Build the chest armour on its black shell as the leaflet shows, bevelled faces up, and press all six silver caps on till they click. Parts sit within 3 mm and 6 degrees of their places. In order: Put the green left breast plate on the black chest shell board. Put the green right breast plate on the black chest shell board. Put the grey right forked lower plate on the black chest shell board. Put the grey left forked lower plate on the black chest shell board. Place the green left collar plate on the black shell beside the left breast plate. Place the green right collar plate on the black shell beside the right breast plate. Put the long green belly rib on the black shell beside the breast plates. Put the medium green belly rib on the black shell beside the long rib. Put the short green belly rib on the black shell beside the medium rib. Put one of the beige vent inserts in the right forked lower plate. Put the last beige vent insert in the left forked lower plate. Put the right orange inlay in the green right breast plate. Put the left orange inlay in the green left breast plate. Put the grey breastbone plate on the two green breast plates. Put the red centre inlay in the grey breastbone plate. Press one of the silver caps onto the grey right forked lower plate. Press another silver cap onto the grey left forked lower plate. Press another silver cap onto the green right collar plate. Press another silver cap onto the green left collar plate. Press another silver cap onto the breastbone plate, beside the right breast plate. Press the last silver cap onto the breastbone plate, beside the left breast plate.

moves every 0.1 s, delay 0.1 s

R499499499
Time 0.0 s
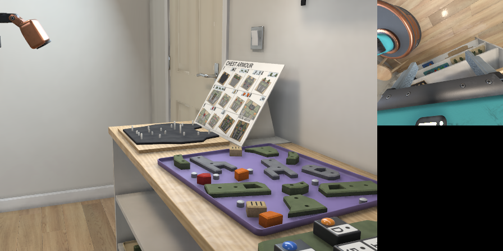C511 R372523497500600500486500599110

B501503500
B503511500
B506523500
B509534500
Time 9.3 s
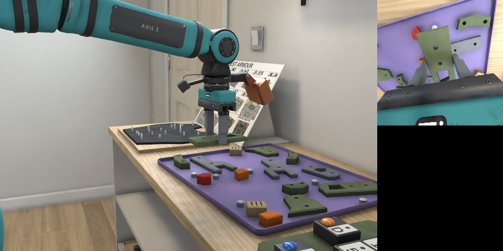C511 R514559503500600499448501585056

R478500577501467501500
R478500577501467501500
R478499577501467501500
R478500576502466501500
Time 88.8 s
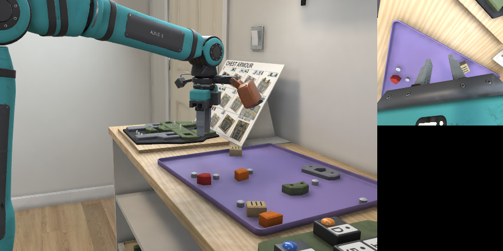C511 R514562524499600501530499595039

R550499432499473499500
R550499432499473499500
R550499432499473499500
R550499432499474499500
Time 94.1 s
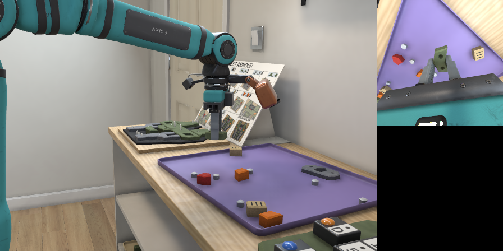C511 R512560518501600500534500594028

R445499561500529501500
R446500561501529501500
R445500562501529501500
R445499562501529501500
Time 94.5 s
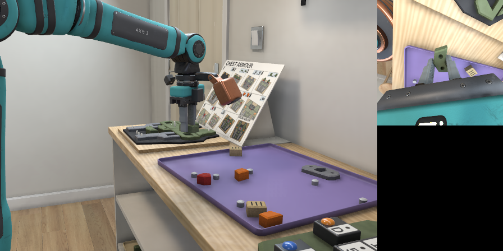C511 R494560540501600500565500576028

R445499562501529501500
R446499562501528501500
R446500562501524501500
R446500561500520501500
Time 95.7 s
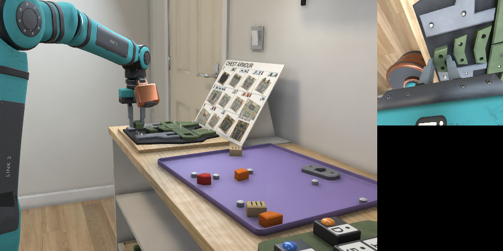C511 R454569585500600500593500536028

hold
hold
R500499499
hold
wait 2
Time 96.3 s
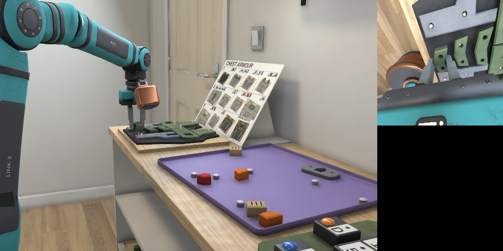C511 R454570585500600500593500536028

R500499498
hold
hold
R499498499
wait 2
R499499499500499499500
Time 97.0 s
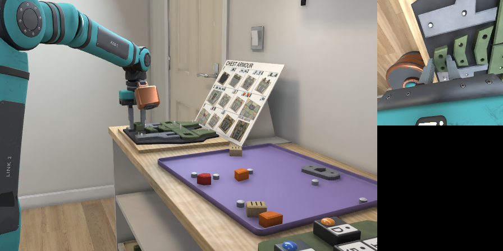C511 R454570585500600500593500536028

R499500499500496499500
R498501499500494500500
R498501499500493500500
R498502500500495500500
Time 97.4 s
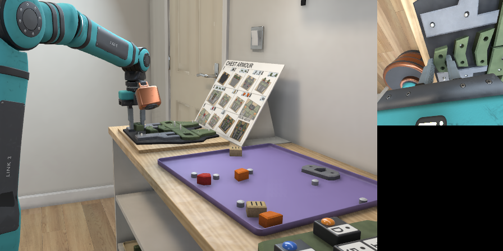C511 R454570585500600500591500541028

R499503500
R499504499
R500504499
R499504499
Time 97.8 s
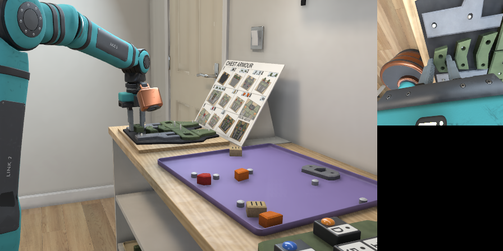C511 R454572585500600500590500543028

R499504499
R499505499
R499507499
R499507499
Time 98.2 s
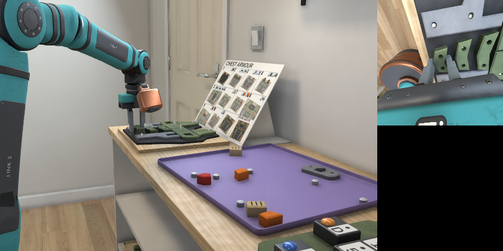C511 R454573585500600500590500543028

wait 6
R498498500
hold
hold
R499499499
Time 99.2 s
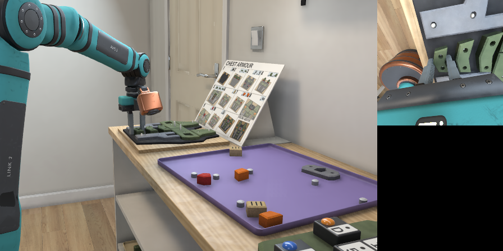C511 R454575585500600500590500543027

hold
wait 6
R499498499500500500515
R499498499500500500509
hold
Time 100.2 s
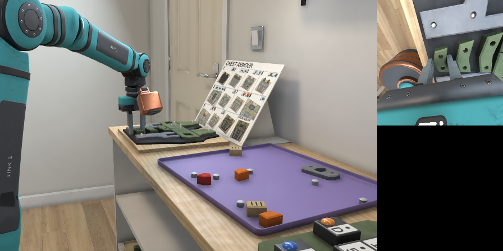C511 R454574585500600500590500543039

hold
R500497499
R499489499
R500479497501499500500
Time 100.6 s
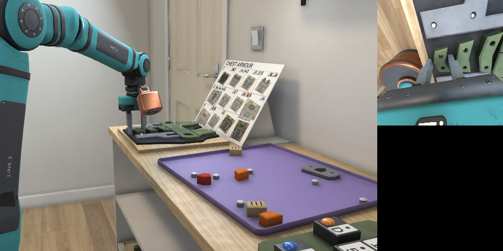C511 R454574585500600500590500543036

R503468489
R510465476500499500500
R521472457500497500500
R530483440500495500505
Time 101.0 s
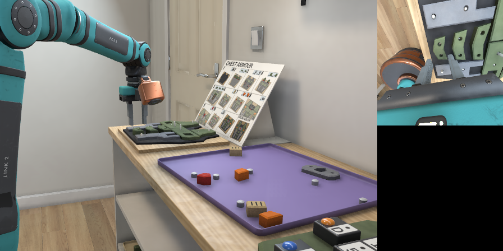C511 R457563579500600500590500545036

R536492429500492500500
R537497426500489500497
R537498425499486500500
R537499425499483499500
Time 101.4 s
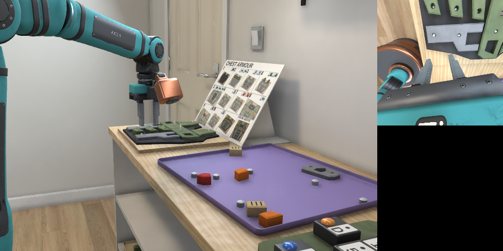C511 R470562554499600501583500555039

R537499425499482499500
R537499424500481499500
R538499425500480499500
R538499424500480499500
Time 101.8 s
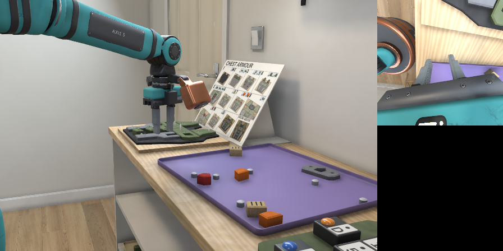C511 R484561528499600501568500573039

R538499425499480499500
R538500424499480499500
R538499424499480499500
R538499424499481499500
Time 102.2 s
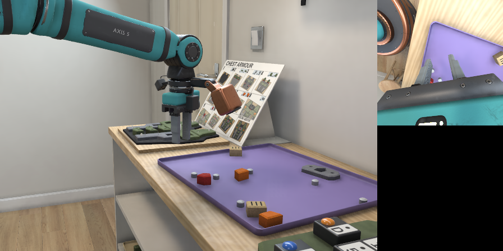C511 R497562501499600501549499587039

R538499425499481499500
R538500425499481499500
R538500425499480499500
R538499424499481499500
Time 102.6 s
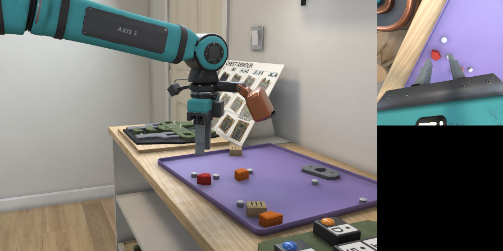C511 R511562476499600501527499596039

R538499424499483499500
R537500425499486499500
R536503429499489499500
R533507435499492499500
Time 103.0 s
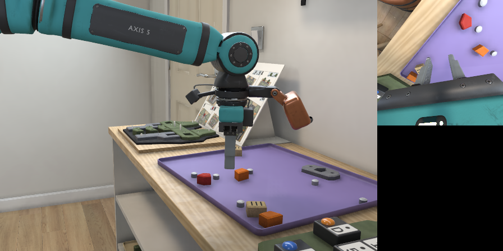C511 R524562450499600501509499600039

R526516448
R519522463
R510522480
R504518491
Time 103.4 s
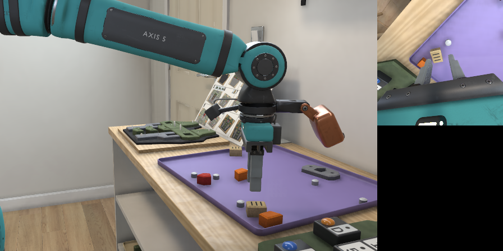C511 R532568435500600501505499600039

hold
R499504499
R500500500
hold
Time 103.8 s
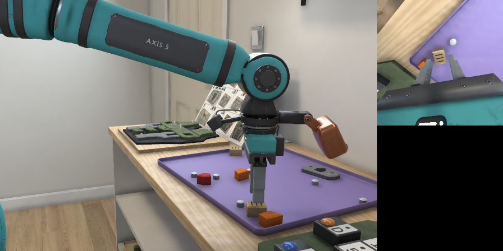C511 R532571434500600500505500600039

hold
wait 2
R499499501
hold
R499500501
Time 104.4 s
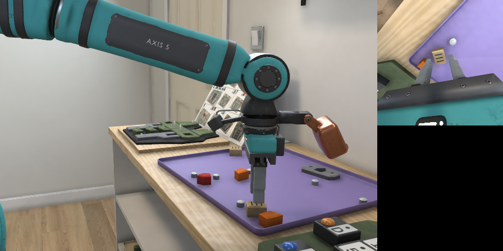C511 R532571434500600500505500600039

hold
hold
hold
R500499498500499500500
R500500496
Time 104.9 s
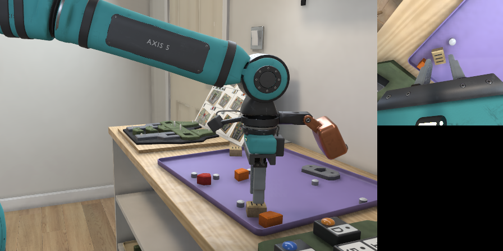C511 R532572434500600500505500600039

R501503496
R500506497
R500509498
R499510499
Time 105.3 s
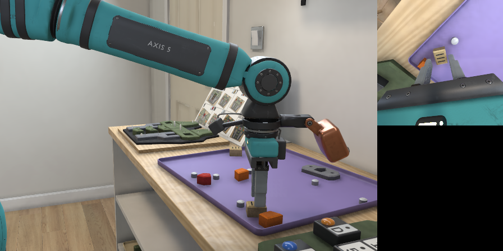C511 R532574433500600500504500600039

R499509500
R499507500
R499504500
R499502500500500500478
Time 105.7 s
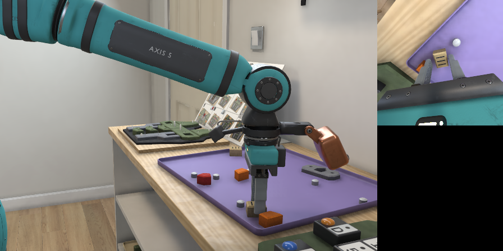C511 R532577433500600500504500600039

hold
hold
hold
R499498500
R499490500
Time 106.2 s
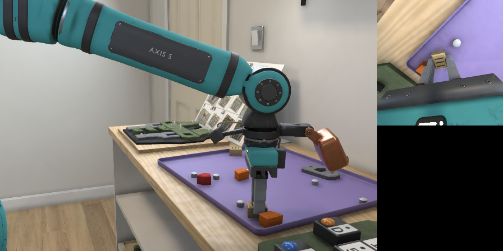C511 R532577433500600500504500600027

R499480501
R498466505
R495457513
R488457532500499499500
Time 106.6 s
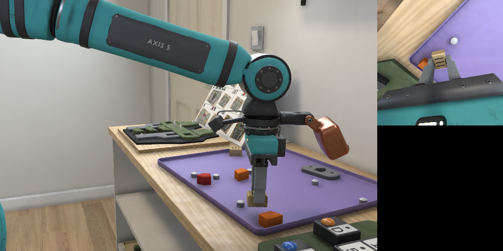C511 R532567435500600500504500600027

R481465552500498500500
R476479568500496500500
R474491575500495500500
R473497577501493500500
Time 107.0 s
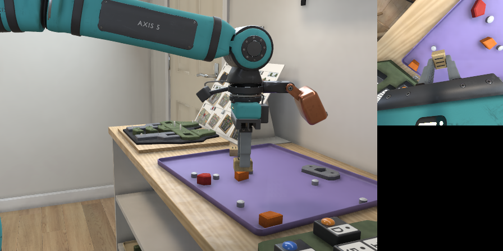C511 R525558456500600499500501600027

R473499578501493500500
R473500578501492501500
R473500578501492501500
R473500578501492501500
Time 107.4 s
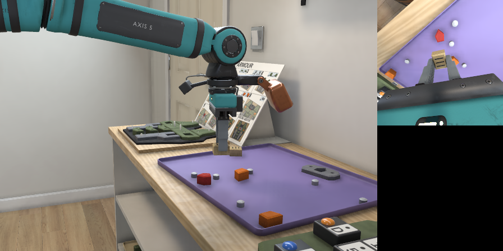C511 R516558483500600499491501600027

R473500578501492500500
R473500579501492500500
R472499578501492500500
R472500578501492501500
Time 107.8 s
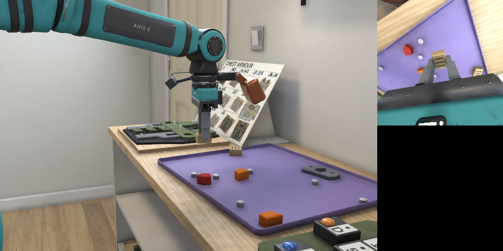C511 R506558510501600499481501598027

R473500578502492501500
R473500578502492501500
R473500578501492500500
R473500578501493500500
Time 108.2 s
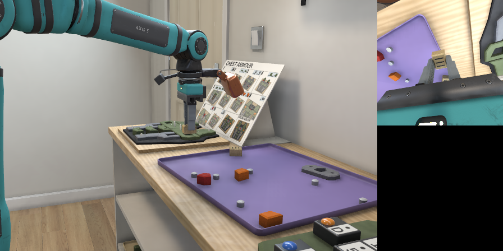C511 R497558538500600499472501596027

R473500577501494500500
R475502574501495501500
R477505568
R481513554501498501500
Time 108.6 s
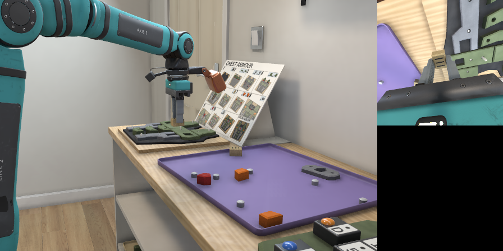C511 R488559564500600499465501594027

R486519539
R492520521
R496517510
R499510502
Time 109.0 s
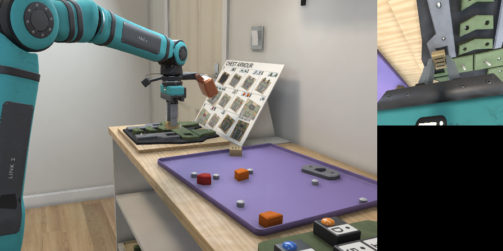C511 R485566575500600500465500594027

hold
hold
R499499499
hold
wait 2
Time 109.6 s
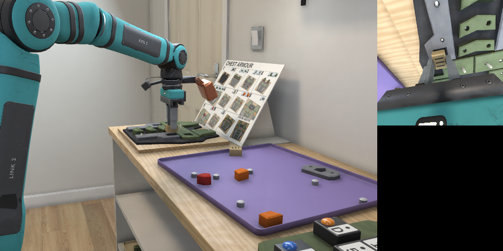C511 R485567575500600500465500594027

hold
R500498498
hold
hold
R499499499
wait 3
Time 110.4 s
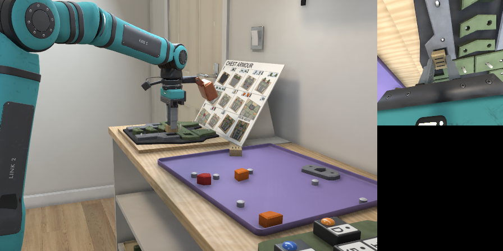C511 R485567575500600500465500594027

R499500501
R500501502500499500500
R500501503
R500502502
R499503501
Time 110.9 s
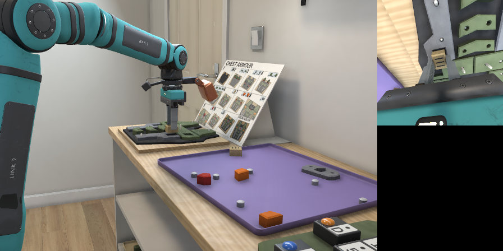C511 R485568576500600500464500593027

R499505499
R499505499
R499505499
R499505499
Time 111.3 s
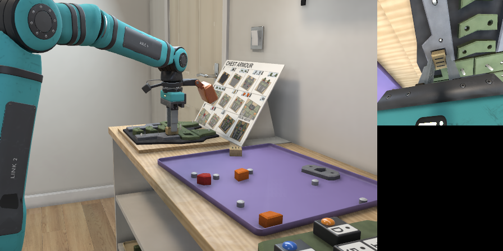C511 R485570576500600500464500593027

R500505499
R500505499
R500504499
R499502499
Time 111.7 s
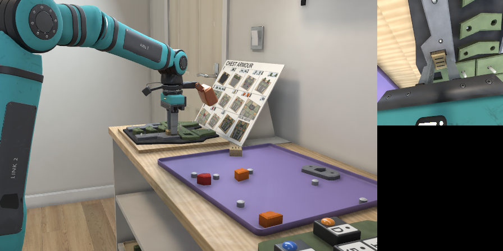C511 R485572576500600500464500593027

hold
hold
R499500499500500500514
R499500499500500500512
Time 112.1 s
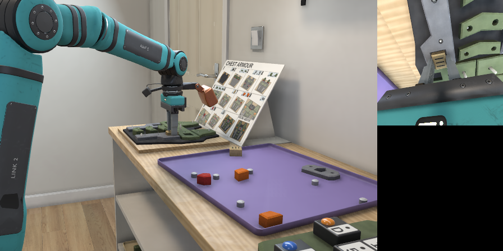C511 R485572576500600500464500593038

hold
hold
R499496499
R499488499
R503478496
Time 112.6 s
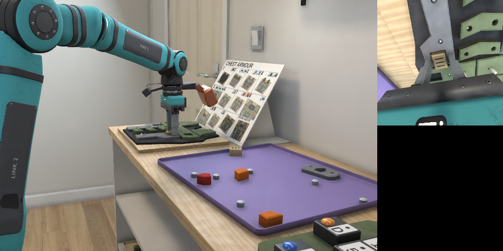C511 R485572576500600500464500593039

R511469490
R525471479500503500500
R541480467500508500500
R553490457500514500503
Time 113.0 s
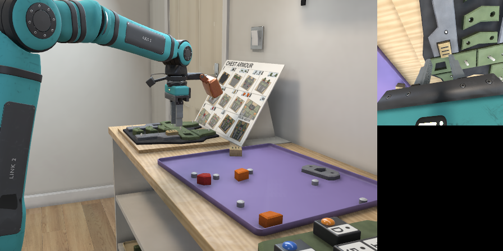C511 R493563570500600500467500594039

R560496453500518499500
R561498451500521499496
R562498451500522499500
R560501452500520500500
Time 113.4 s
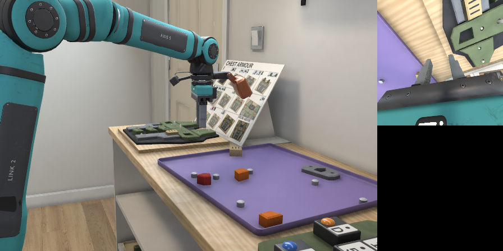C511 R514562554500600501490499600038

R556505455499518500500
R547512463499513499500
R535519472499509499500
R522521482
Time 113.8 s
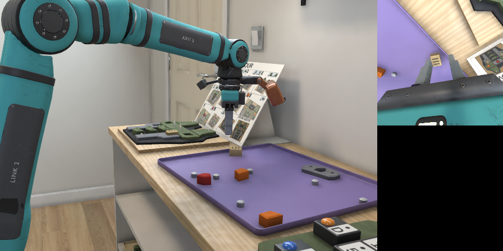C511 R532566540499600500508500600038

R510519490
R503513496
hold
hold
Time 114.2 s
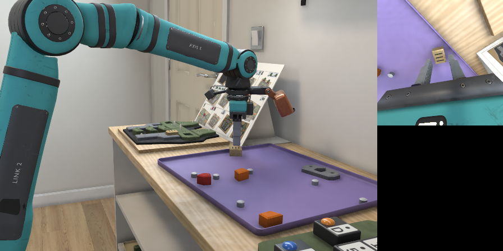C511 R534572538500600500510500600038

R499499499
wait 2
R500500498
R500501497
R500503496
R500505496
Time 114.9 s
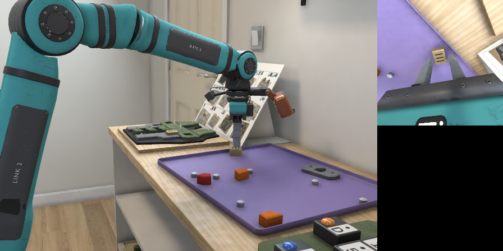C511 R535572538500600500510500600038

R499508497
R499510499
R499509499
R499507499
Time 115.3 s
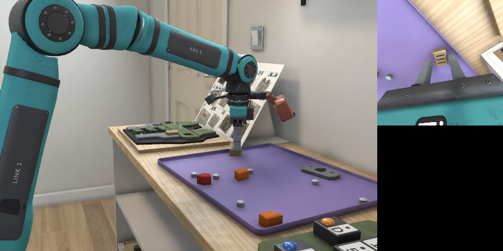C511 R535576537500600500510500600038

hold
R499501499500500500478
hold
hold
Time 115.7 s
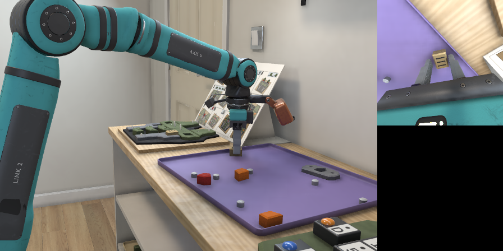C511 R535577537500600500510500600027

hold
R500497499
R500491499
R499481500
R496468502
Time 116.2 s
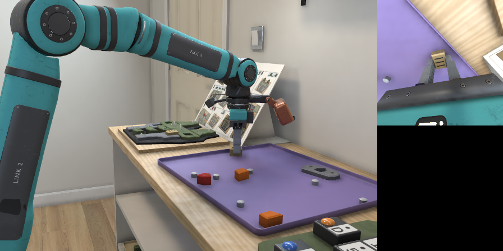C511 R535576537500600500510500600027

R492458507
R480457522500498500500
R467463538500495500500
R456477551500492500500
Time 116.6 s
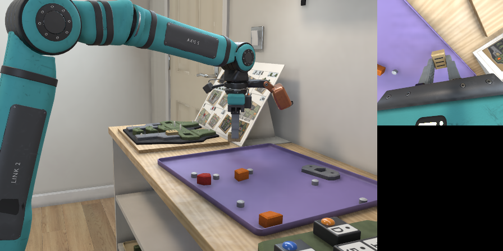C511 R531563542500600500509500600027

R451489557500490500500
R450496559501488500500
R449498559501487500500
R449499559501487501500
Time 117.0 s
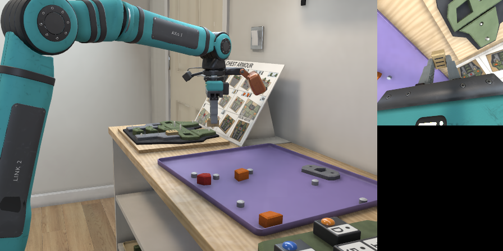C511 R514559562501600499496501600027

R448499560501487501500
R448500560501487501500
R448499560501487500500
R449499560501488500500
